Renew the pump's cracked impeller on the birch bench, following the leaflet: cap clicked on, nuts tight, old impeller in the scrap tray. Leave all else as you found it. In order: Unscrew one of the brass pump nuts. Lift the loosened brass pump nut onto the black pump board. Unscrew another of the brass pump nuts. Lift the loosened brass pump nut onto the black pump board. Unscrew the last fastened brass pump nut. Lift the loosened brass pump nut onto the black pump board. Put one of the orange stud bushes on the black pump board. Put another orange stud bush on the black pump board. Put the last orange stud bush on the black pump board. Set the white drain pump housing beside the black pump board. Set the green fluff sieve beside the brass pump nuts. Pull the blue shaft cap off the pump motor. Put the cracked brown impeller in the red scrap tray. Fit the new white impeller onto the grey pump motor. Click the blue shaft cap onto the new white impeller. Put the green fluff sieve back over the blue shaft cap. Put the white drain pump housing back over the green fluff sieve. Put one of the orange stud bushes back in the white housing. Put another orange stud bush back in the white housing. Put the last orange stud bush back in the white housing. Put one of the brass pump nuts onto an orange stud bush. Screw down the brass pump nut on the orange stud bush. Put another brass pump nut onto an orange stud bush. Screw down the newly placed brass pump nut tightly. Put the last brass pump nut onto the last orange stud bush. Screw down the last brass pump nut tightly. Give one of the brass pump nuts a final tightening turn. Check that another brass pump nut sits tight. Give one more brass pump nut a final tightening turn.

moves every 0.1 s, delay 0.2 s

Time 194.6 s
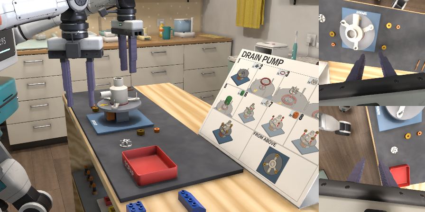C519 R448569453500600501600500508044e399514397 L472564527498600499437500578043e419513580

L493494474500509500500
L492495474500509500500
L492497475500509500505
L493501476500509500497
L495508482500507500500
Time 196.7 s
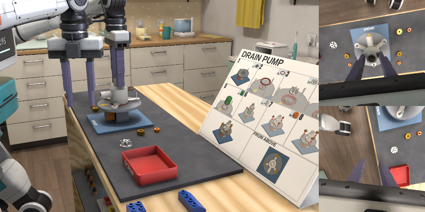C519 R448569453500600501600500508044e399514397 L465570506498600500461500592039e420516565

hold
L500500500500500500492
hold
L500499500500500500492
hold
L500498500
L500497500
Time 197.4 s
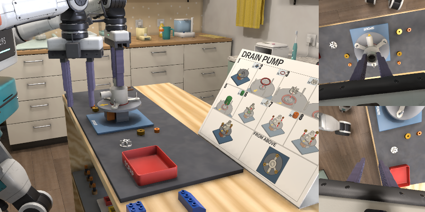C519 R448569453500600501600500508044e399514397 L465570506498600500461500592031e420516565

L500495500
L500493500
L500490500
L500488500
L500487500
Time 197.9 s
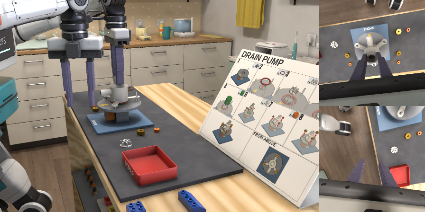C519 R448569453500600501600500508044e399514397 L465568506498600500461500592031e420515565

L500487500
L500487500
L500487500
L500487500
L500487501
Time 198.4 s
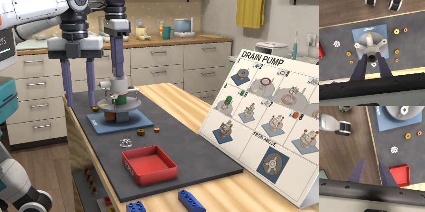C519 R448569453500600501600500508044e399514397 L465561506498600499461500592031e418512562

L500488501
L500490500
L500492500
L500494499
L500496500
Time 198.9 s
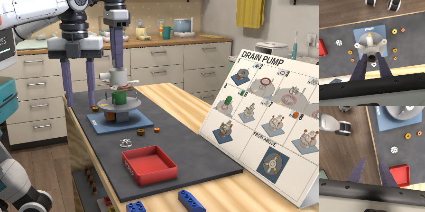C519 R448569453500600501600500508044e399514397 L465554507498600499461500592031e417509560

L500498500
hold
hold
hold
hold
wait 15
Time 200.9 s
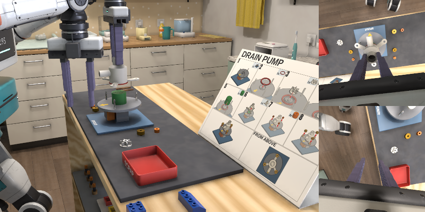C519 R448569453500600501600500508044e399514397 L465553506498600500461500592031e416508558

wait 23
L500500502
L500500504
L500500506
L499500509
L498500512
L498501516
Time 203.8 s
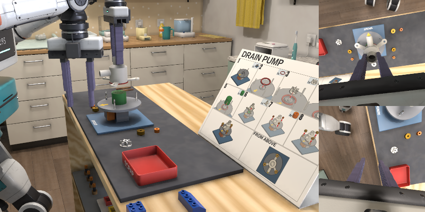C519 R448569453500600501600500508044e399514397 L465553509498600500461500592031e416508560

L499501519
L499500522
L498500524
L497501525e497495528
L497502526e494492528
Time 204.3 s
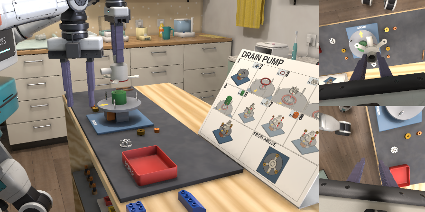C519 R448569453500600501600500508044e399514397 L465553519498600499461500592031e418508572

L497502527
L499502527
L500501527
L499502526
L498503526
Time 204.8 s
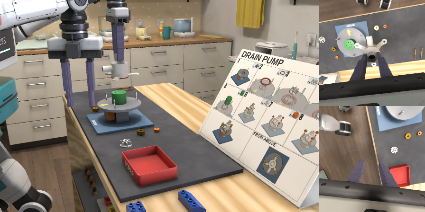C519 R448569453500600501600500508044e399514397 L464554534498600499461500592031e416506587

L498504526
L498504526
L498505527
L499506527
L499507526e492502519
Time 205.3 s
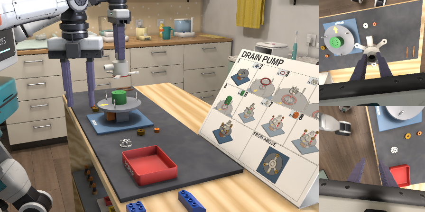C519 R448569453500600502600500508044e399514397 L463556548498600499461500592031e413508600

L499507525
L499507525
L498508525
L498508524
L498508524
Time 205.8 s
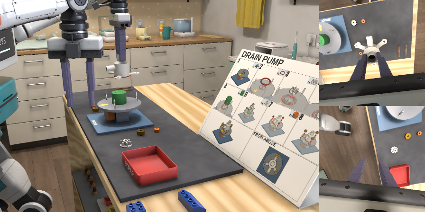C519 R448569453500600502600500508044e399514397 L462560563498600499461500592031e409511611

L498508525
L498508525
L498509525
L499509525
L499508525
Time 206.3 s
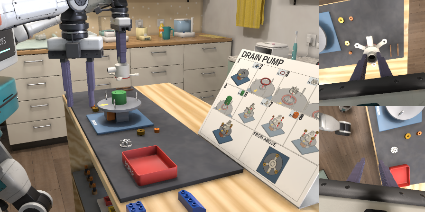C519 R448569453500600501600500508044e399514397 L461565576498600499461500592031e404515620

L498508525
L498508525
L498508525
L498507525
L498507525
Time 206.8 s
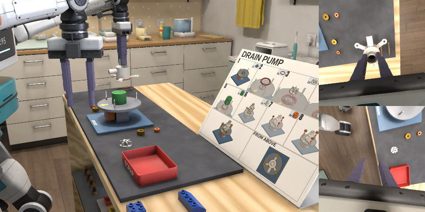C519 R448569453500600501600500508044e399514397 L460570591498600499461500592031e398519628

L498509524e490502509
L498511523
L499513519
L499516513500499500500
L500517507
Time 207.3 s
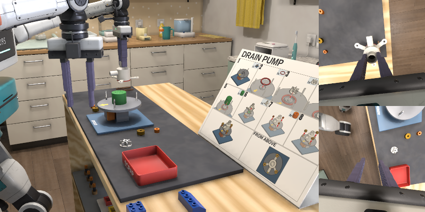C519 R448569453500600501600500508044e399514397 L459575604498600499461500592031e393521634

L500516502
L500513500
L501510500
L501507500
L500504499
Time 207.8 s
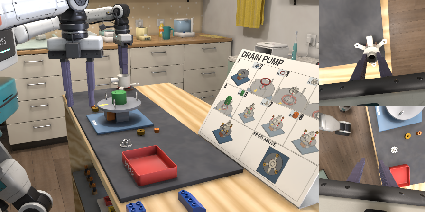C519 R448569453500600501600500508044e399514397 L459584606498600499460500592031e391525636

hold
L500500500
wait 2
L500499500
L500497500
L500496499
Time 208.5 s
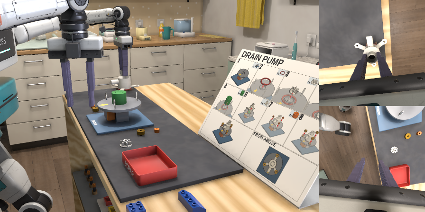C519 R448569453500600501600500508044e399514397 L459585606498600499460500592031e391526636

L500496499
L500497500
hold
hold
L500502499
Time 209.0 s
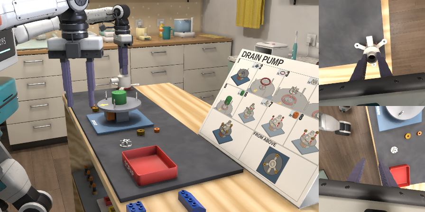C519 R448569453500600501600500508044e399514397 L459584606498600499460500592031e391525636

L500504499
L500504500
L500503501500500500515
hold
L500501500
hold
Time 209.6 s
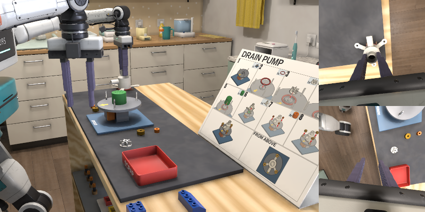C519 R448569453500600501600500508044e399514397 L459585606498600499460500592031e391526636

hold
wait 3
L501497500
L501493500
L500488500
L499484500
